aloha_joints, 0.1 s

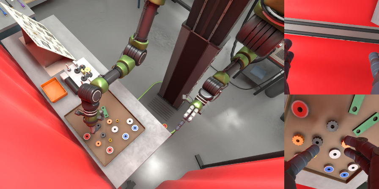R joints -8 19 91 18 -76 159, 611 -104 949, -7 5 -100, -85 -52 4, 42, tips 0 -30 145, 12 29 147, -12 29 147. L joints -7 -55 140 -10 -31 13, 360 216 1070, 100 0 7, 7 0 -100, 126, tips 0 75 145, 12 -74 147, -12 -74 147. Torso joints 696. Base. Camera 694 193 1857, -36 -24 -90, -67 74 7
[-0.114, -0.963, 2.447, -0.180, -0.549, 0.224, 1.00, 0.000, 0.075, 0.145, 0.012, -0.074, 0.147, -0.012, -0.074, 0.147, -0.141, 0.327, 1.589, 0.312, -1.326, 2.784, 0.33, 0.000, -0.030, 0.145, 0.012, 0.029, 0.147, -0.012, 0.029, 0.147, 0.696, 0.000, 0.000, 0.000]

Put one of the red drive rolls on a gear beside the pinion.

[-0.114, -0.963, 2.447, -0.179, -0.549, 0.222, 1.00, 0.000, 0.075, 0.145, 0.012, -0.074, 0.147, -0.012, -0.074, 0.147, -0.253, 0.411, 1.435, 0.288, -1.226, 2.759, 0.33, 0.000, -0.030, 0.146, 0.012, 0.029, 0.147, -0.012, 0.029, 0.147, 0.696, 0.000, 0.000, 0.000]
